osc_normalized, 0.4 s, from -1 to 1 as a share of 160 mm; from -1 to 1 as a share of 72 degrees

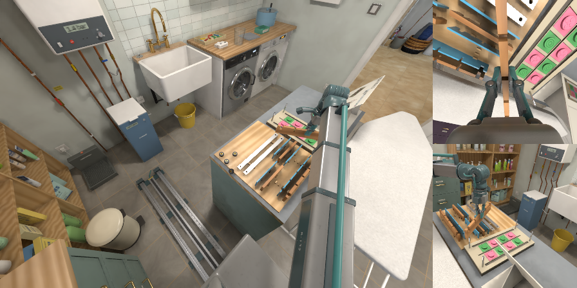R 730 306 1010, 2 3 -100, 84 54 3, 11. Base. Camera 6 225 1613, 42 45 -79, 73 -68 0

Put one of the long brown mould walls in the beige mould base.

[0.372, 0.104, -0.030, 0.015, 0.001, -0.217, 1.00, 0.000, 0.000, 0.000]
